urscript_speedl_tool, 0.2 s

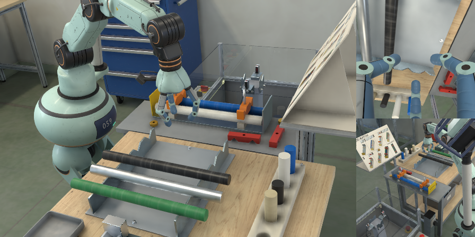R -66 600 1048, 1 100 1, 68 -1 73, 58, tips 0 -37 147, 32 18 147, -32 19 147. Base. Camera 1687, -5 50 86, 99 11 0

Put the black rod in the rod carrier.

speedl(in_tool([0.013, -0.230, 0.100, 0.01, 0.00, -0.93]), a=5)
rq_move(152)
set_thumb([0.000, 0.000, 0.000])
set_index([0.000, 0.000, 0.000])
set_middle([0.000, 0.000, 0.000])
set_base([0.000, 0.000, 0.00])
